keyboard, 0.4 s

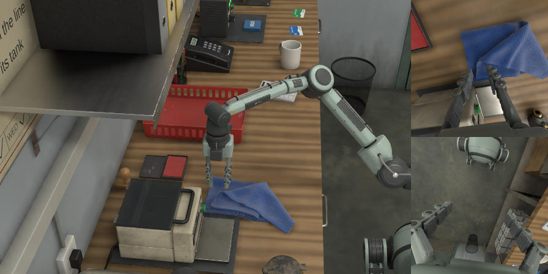R 765 1013 1683, 0 100 0, -99 0 14, 116. L 9 1169 1290, 0 100 0, 99 0 -14, 34. Camera 1256, -2 61 79, 100 3 0

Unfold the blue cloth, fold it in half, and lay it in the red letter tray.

L> a5 f10 s13 q14 j4
